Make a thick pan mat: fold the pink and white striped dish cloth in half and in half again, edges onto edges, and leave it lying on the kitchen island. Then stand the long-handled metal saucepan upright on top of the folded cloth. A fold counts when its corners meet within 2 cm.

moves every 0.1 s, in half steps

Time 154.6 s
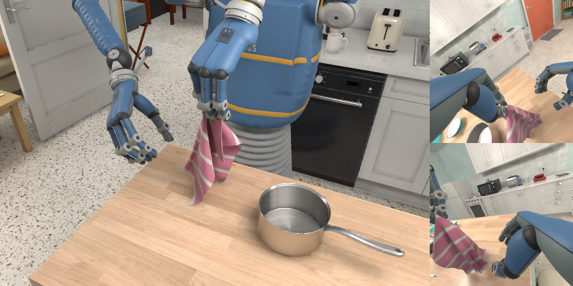C534 R458652475567567468457500410070t526527698i537623700m507623699r478624694e381563614 L498610456501600501556499583000t525437698i537416701m508419699r478419694e576481551

hold
hold
hold
hold
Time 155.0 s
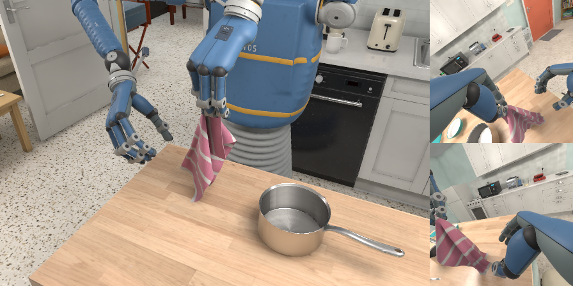C534 R458651475569565466456500410070t526527698i537623700m507623699r478624694e379568617 L498609455500600501556499583000t525437698i537416701m508419699r478419694e576481552

R500496504
L502496504
R502496502
L504498502
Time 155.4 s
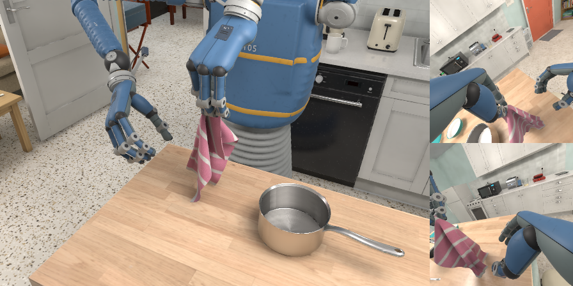C534 R457651475569564466456500410070t526527698i537623700m507623699r478624694e379568618 L498609456500600501556499583000t525437698i537416701m508419699r478419694e577481552

L506498499
L506498499
hold
hold
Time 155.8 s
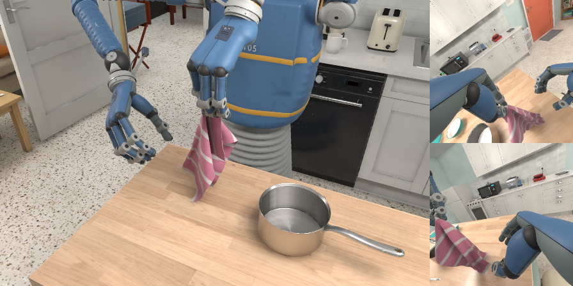C534 R458651475569564466456500410070t526527698i537623700m507623699r478624694e379568618 L498610455500600501556499583000t525437698i537416701m508419699r478419694e577481551

hold
hold
hold
hold
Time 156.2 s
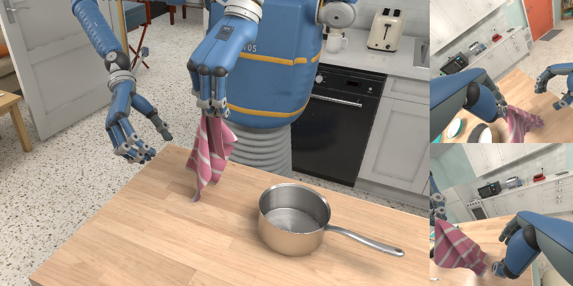C534 R458651475569564466456500410070t526527698i537623700m507623699r478624694e379568618 L498609456500600501556499583000t525437698i537416701m508419699r478419694e577481551

hold
hold
hold
hold
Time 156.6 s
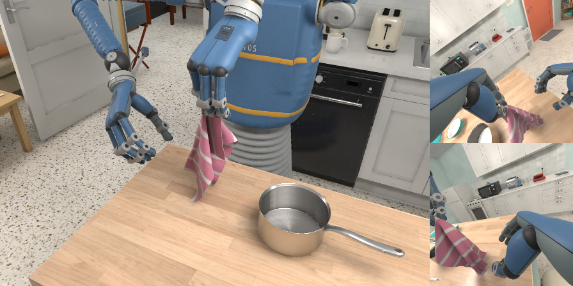C534 R458651475569564466456500410070t526527698i537623700m507623699r478624694e379568618 L498609456500600501556499583000t525437698i537416701m508419699r478419694e577481551

hold
hold
hold
hold
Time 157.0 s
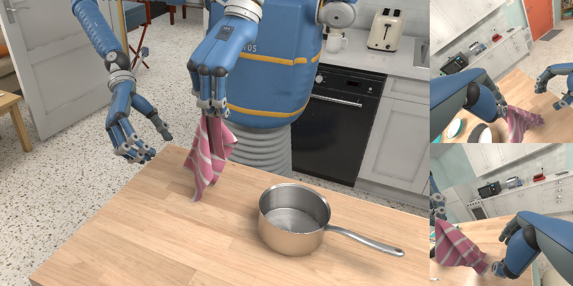C534 R458651475569564466456500410070t526527698i537623700m507623699r478624694e379568618 L498609456500600501556499583000t525437698i537416701m508419699r478419694e577481551

hold
hold
hold
hold
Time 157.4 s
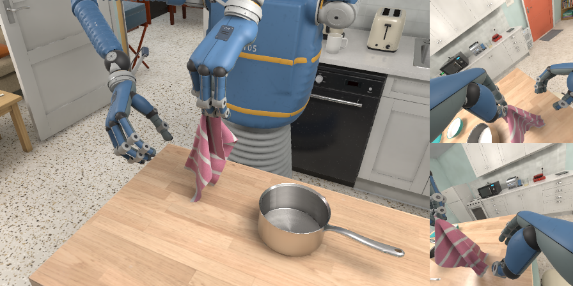C534 R458651475569564466456500410070t526527698i537623700m507623699r478624694e379568618 L498609456500600501556499583000t525437698i537416701m508419699r478419694e577481551

hold
hold
hold
hold
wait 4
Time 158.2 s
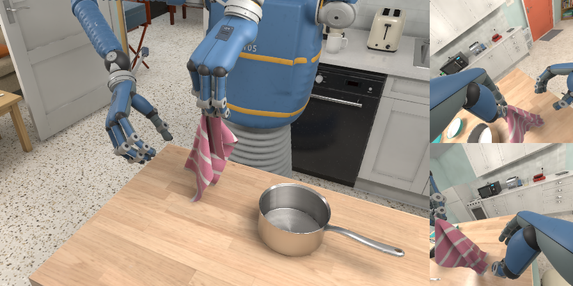C534 R458651475569564466456500410070t526527698i537623700m507623699r478624694e379568618 L498609456500600501556499583000t525437698i537416701m508419699r478419694e577481551

hold
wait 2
R519500508500508500500t500505500i500495500m500495500r500495500e494542505
R536504514500518498500t500512500i500488500m500488500r500488500e491582511
R557508524500530496500t500505500i500494500m500494500r500494500e493616509 Le490510483
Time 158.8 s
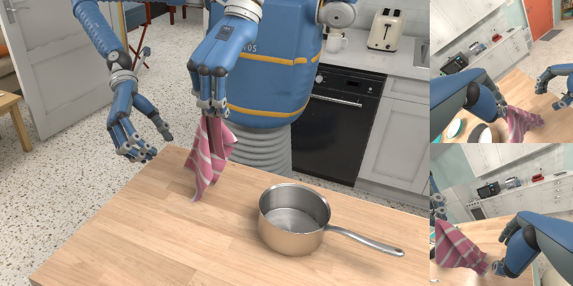C534 R459651476568564464453500412059t526532698i537617700m507618699r478618694e378572619 L498609455500600501556499583000t525437698i537416701m508419699r478419694e577481551

R567510527498538496500t500507499i500497499r500495500e502622496
R559506524496534496500t500501500i500497500m500497500r500497500e507598487
R544502516496524496500t500502500e510566481
R529502509496514496500t500498500i500502500m499500500r500498500e508538483
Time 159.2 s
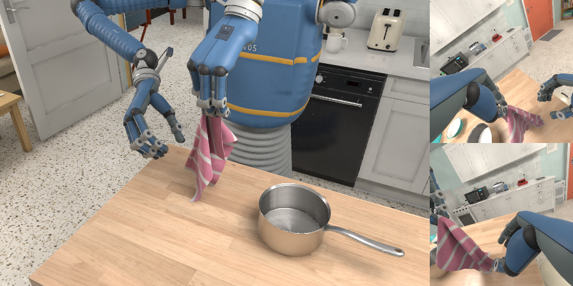C534 R467652479560563451437499422049t526537698i537611699m507612699r478612694e378588618 L498609456500600501556499583000t525437698i537416701m508419699r478419694e577481551

R523502506498508496500t501512498i500495499m500497499e507536489
R523502508498506496500t500502500i500499500m500499500e508548495
R521500508500508498500t500505500i500496500m500498500e508562499
R523500508500508498500t499496501i500502501m500501501e512578501
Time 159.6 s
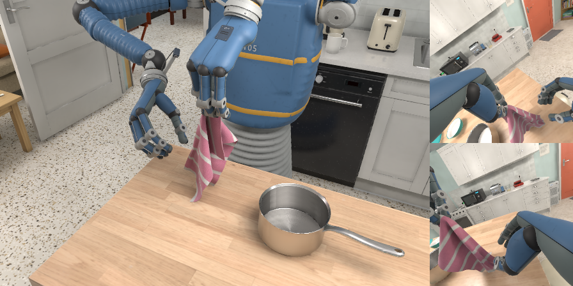C534 R470653479558562447433500426043t527542697i537610699m507611699r478612694e379594617 L498609455500600501556499583000t525437698i537416701m508419699r478419694e577481551

R527498505498508498500m500500501e519600504
R527500505498508498500e525622509
R521500506498508498500m500499500e534638519
R526498503e546650517
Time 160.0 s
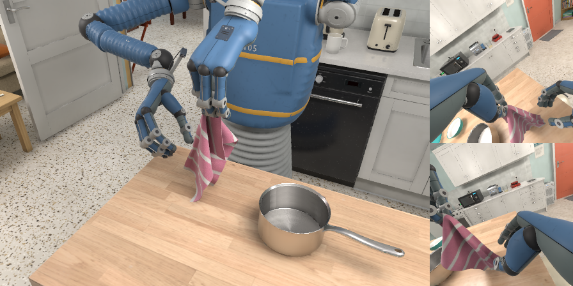C534 R473653480556562445430500428046t526540698i537611700m507611700r478612694e382610618 L498609456500600501556499583000t525437698i537416701m508419699r478419694e577481551

R534494498496502500500e560658514
R536492494e576666512
R525496493494502499500e587670521
R502504500498506498500e598668532
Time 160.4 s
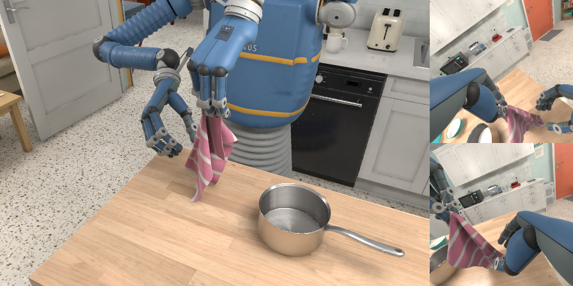C534 R478652479556562445430499429046t526539698i537611700m507611700r478612694e392634620 L498610456500600501556499583000t525437698i537416701m508419699r478419694e577481551

R481514506500510496500e597652544
R477514508e574608536
hold
hold
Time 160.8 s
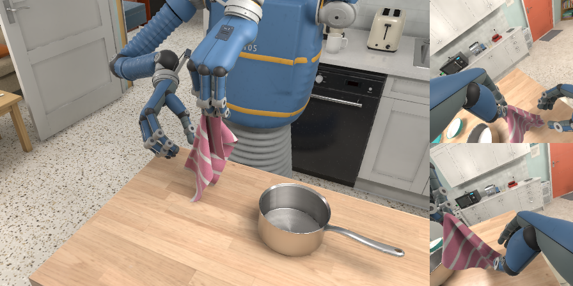C534 R475654480555561443427501431046t526539698i537611700m507611700r478612694e403653626 L498609456500600501556499583000t525437698i537416701m508419699r478419694e577481551

R502500500
hold
hold
hold
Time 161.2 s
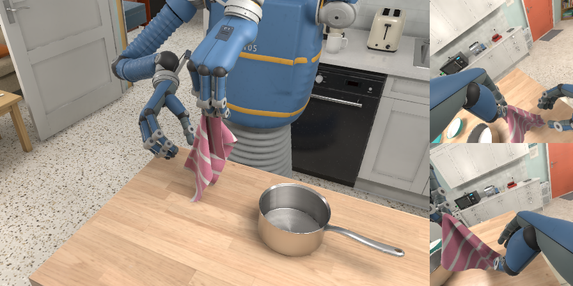C534 R475655480554561442427501432046t526539698i537611700m507611700r478612694e404654627 L498610455500600501556499583000t525437698i537416701m508419699r478419694e576481551

R502498502
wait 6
R504496500
R506496499e509506493
hold
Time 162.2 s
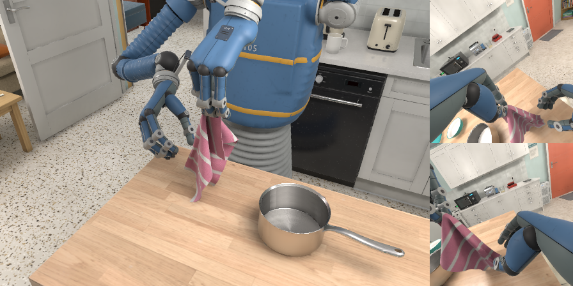C534 R475655480554561442427501432046t526539698i537611700m507611700r478612694e405654627 L498609456500600501556499583000t525437698i537416701m508419699r478419694e576481551

hold
hold
hold
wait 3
R504496500500500502500
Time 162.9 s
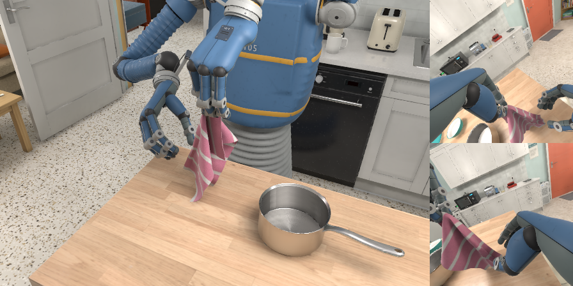C534 R475655480554561442427501432046t526539698i537611700m507611700r478612694e406655626 L498609456500600501556499583000t525437698i537416701m508419699r478419694e576481551

R513496493505500506500e493482469
R525498485507498509500e486462443
R539504474511498513500e485448417
R545512469514496515500e490446408
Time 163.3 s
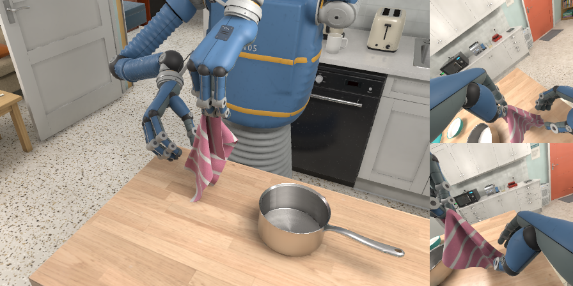C534 R478655478552564444427500432046t526539698i537611700m507611700r478612694e404651620 L498609456500600501556499583000t525437698i537416701m508419699r478419694e576481551

R545520465e500456420
R541528468507498507500e485438429
R533528472e468416441
R524524479e456396446
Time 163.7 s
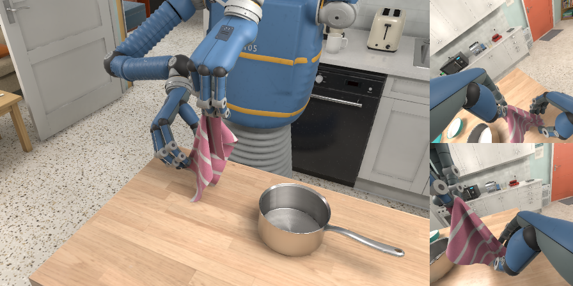C534 R485660472549569447427500431046t526539698i537611700m507611700r478612694e402643608 L498609455500600501556499583000t525437698i537416701m508419699r478419694e576481552

R519520486e452382447
R517516488e456368442
R515516490e461352436
R515514488e470338429
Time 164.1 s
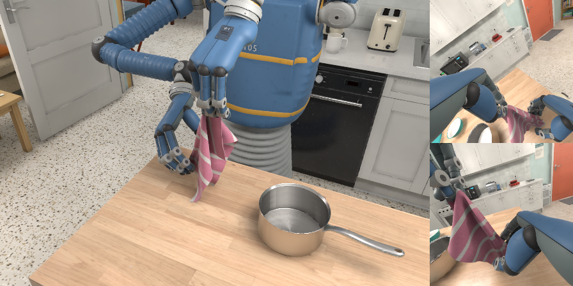C534 R488664469550568447427499431046t526539698i537611700m507611700r478612694e396624600 L498609456500600501556499583000t525437698i537416701m508419699r478419694e576481552

R511514491e482334427
R503512492e493346434
Re497388456
hold
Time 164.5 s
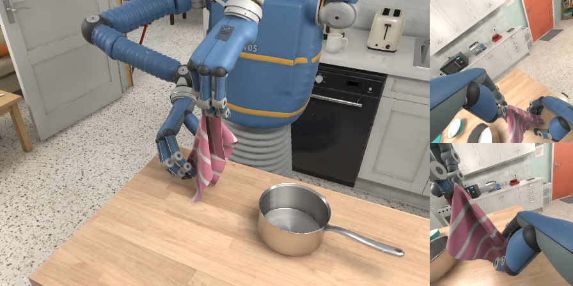C534 R488666468550568446427500431046t526539698i537611700m507611700r478612694e393602591 L498610455500600501556499583000t525437698i537416701m508419699r478419694e576481552

R498494500
hold
hold
R502498502502500502500
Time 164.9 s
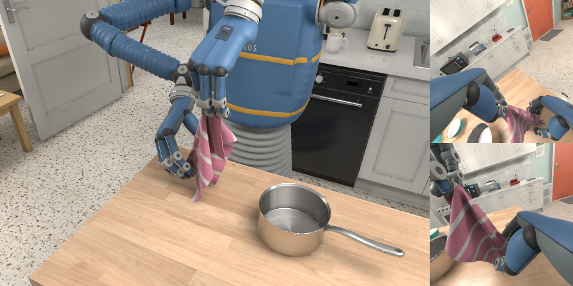C534 R488666468550569448428500431046t526539698i537611700m507611700r478612694e393598590 L498609456500600501556499583000t525437698i537416701m508419699r478419694e576481552

hold
hold
hold
hold
Rt500504501i500494500m500494500r500495500
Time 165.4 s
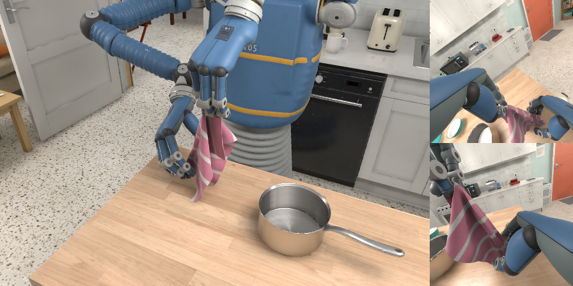C534 R488666468549570448428500431046t526539698i537611700m507611700r478612694e393598589 L498609455500600501556499583000t525437698i537416701m508419699r478419694e576481551

hold
Rt500505500i500494500m500494500r500495500
Rt500506500i500494500m500494500r500495500
Rt500506500i500494500m500494500r500495500
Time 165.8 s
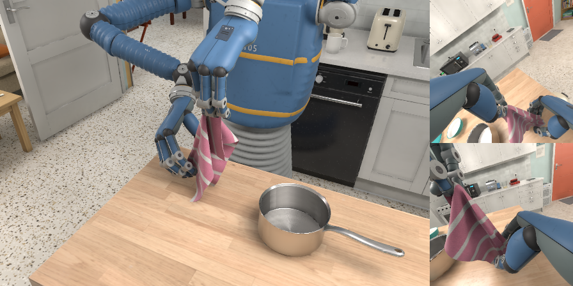C534 R488666468549570448428500431032t527545698i537603700m507603700r478605694e393598589 L498609455500600501556499583000t525437698i537416701m508419699r478419694e576481551

Rt500505500i500494500m500494500r500495500
Rt500506500i500494500m500494500r500495500
Rt500506500i500494500m500494500r500495500
Rt500506500i500494500m500494500r500495500
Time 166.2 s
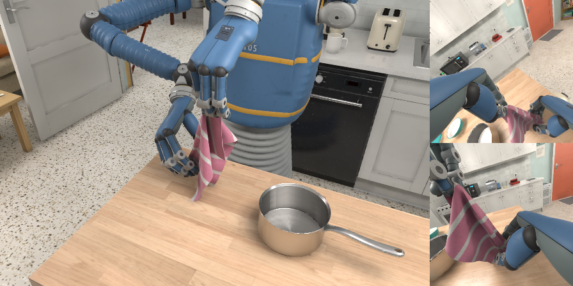C534 R488666468549570448428500431017t527553698i537595700m507595700r478598694e393598589 L498609455500600501556499583000t525437698i537416701m508419699r478419694e576481552

Rt500506500i500494500m500494500r500495500
Rt500506500i500494500m500494500r500495500
Rt500506499i500493499m500494499r500495500
Rt500506499i500493499m500494499r500495500
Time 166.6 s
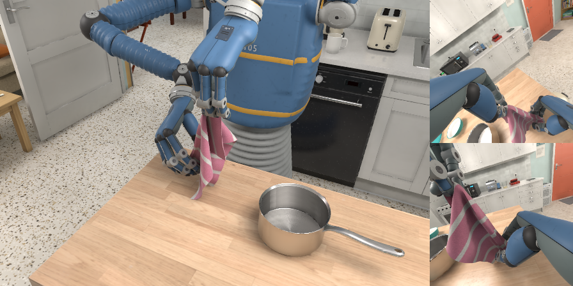C534 R488666468549570448428500431001t527560698i537587700m507587700r478592694e393598589 L498609455500600501556499583000t525437698i537416701m508419699r478419694e576481552

Rt499505500i500494500m500494500r500495500
Ri500495500m500495500r500495500
Rt500506499i500494499r500494500
Rr500494500
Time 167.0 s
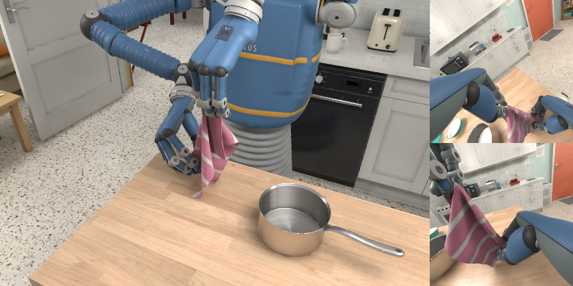C534 R488666468549570448428500431000t526561699i537585701m507581700r478585694e393598589 L498609455500600501556499583000t525437698i537416701m508419699r478419694e576481552

Rt502519494i499487496m500496498
Rt503530489i499481493m501492496
Rt504536486i498478491m501491495
Ri498478491
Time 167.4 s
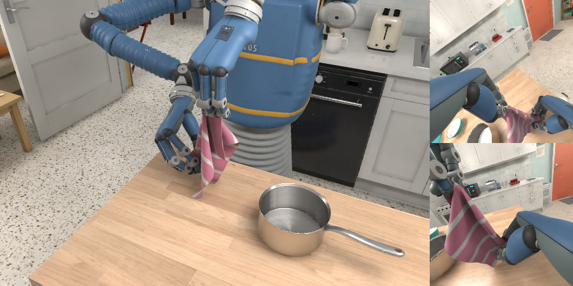C534 R488666468549570448428500431000t526562699i537584701m507580699r478581694e393598589 L498609455500600501556499583000t525437698i537416701m508419699r478419694e576481551

hold
hold
hold
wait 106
R501490506505498506500 L512496497500504500500
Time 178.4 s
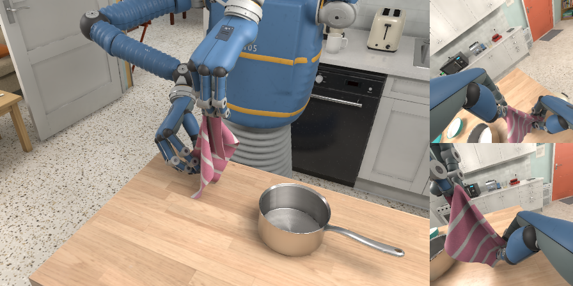C534 R488666468549570448428500431000t526563699i536584701m507581699r478581694e393598589 L498609455500600501556499583000t525437698i537416701m508419699r478419694e576481551

R499480510509496509500 L521496490500510500500
R496468517514494517500 L534496480500516500500
R494462519518492522500 L544496475500522502500
R494456521523490526500 L549498473500524502500
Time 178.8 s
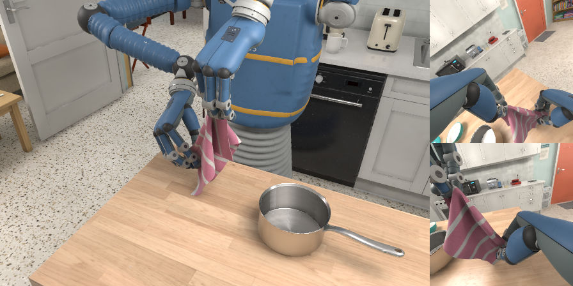C534 R486662471545577454430499429000t526563699i536585701m507581699r478581694e393591588 L503609452501600501563499578000t525437698i537416701m508419699r478419694e583481546

R492452519525490528500 L552500474500524502500
R492450519525490528500 L550504477500524502500
R492448517525490528500 L548508479500524502500
R494448517525490528500 L546512479500524502500
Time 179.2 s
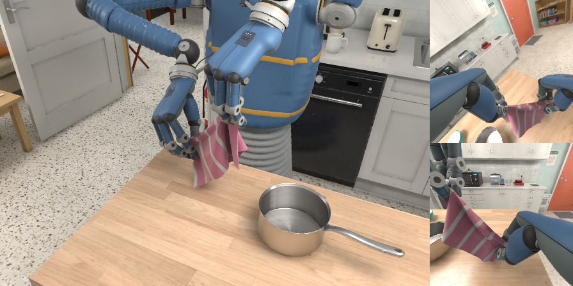C534 R484656474535588467434498425000t526563699i536585701m507581699r478581694e395576584 L510610448500600500573499569000t525437698i536416701m508419699r478419694e599482535

R498448516525490526500e529420473 L544516477500524502500
R504448522525492526500e537428468 L537520474500526500500
R511448527523494524500 L531522473500526500500
R515448529520504520500 L525528471502526500500
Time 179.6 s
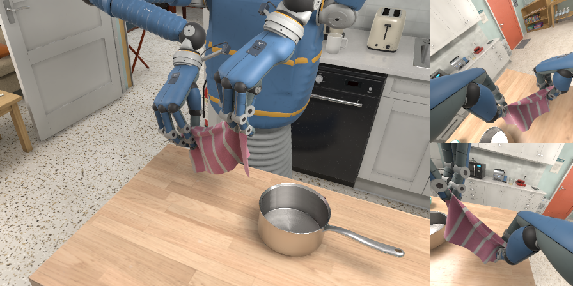C534 R484650477525594479437499423000t526563699i536585701m507581699r478581694e400563580 L515613445501600500581499559000t525437698i536416701m508419699r478419694e612488524

R517452530518512516500 L519530470500524502500
R521454530515520512500 L515534470500524502500
R525454530513522513500 L513538472500524502500
R529454527513524511500 L507540475500524502500
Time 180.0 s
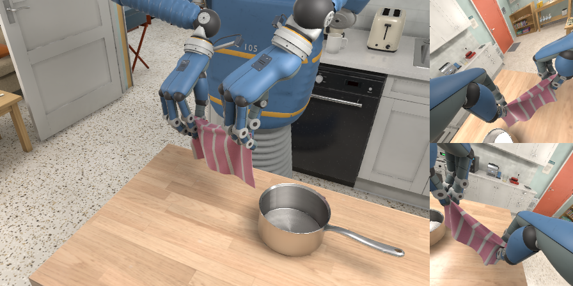C534 R487642482516598485429501430000t526563699i536585701m507581699r478581694e407554575 L518620439501600501589499546000t525437698i536416701m508419699r478419694e621497512

R531456525513524511500 L506544477500524502500
R533456523513524511500e571470450 L502546480498524502500
R534460519513524511500 L500546484498524502500
R538472516513524511500 L497538486498524502500
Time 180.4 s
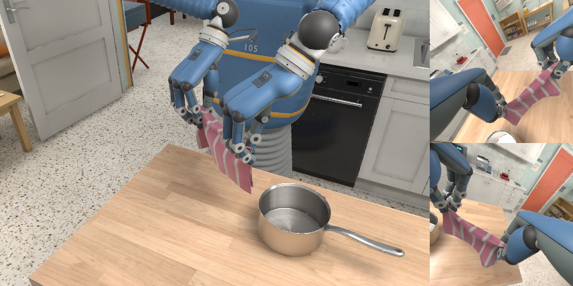C534 R491636486509599490420501440000t526563699i536585701m507581699r478581694e418547568 L519628435501600501594499533000t525437698i536416701m508419699r478419694e626508502

R539486512513524511500 L495526490500524502500
R539500512515524510500e591480448 L493516491500524502500
R539506510513522511500e596470454 L493510493500524502500
R533506509511520509500e589464465 L495508494498520502500
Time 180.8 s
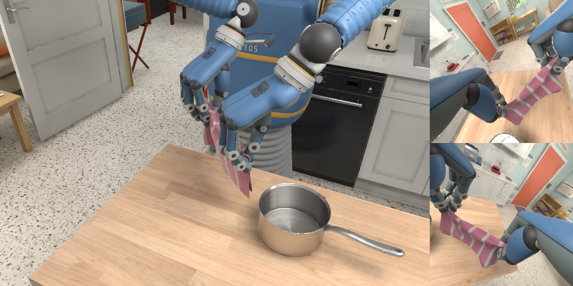C534 R496636487503600496414501450000t526563699i536585701m507581699r478581694e431543560 L518631433501600501598499521000t525437698i536416701m508419698r478419694e628517496

R527504507507516507500e574472472 L496504496498516502500
R517500506504510504500e546482483
hold
R500498504
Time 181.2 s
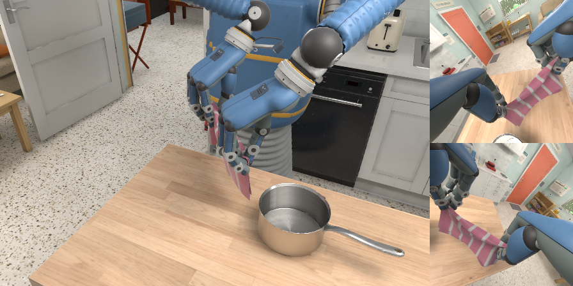C534 R500637488500600500410500456000t526563699i536585701m507581699r478581694e440539557 L518632432500600500599500514000t526437698i536416701m508419698r478419694e629521493

L498498504
hold
hold
hold
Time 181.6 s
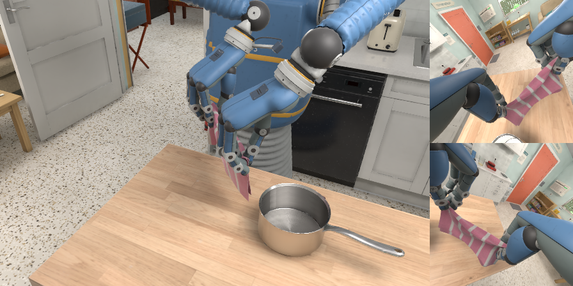C534 R500637488500600500410500456000t526563699i536585701m507581699r478581694e440538557 L518632432500600500599500515000t526437698i536416701m508419698r478419694e629521493

L500496504500502500500
R496496504 L496496504
hold
hold
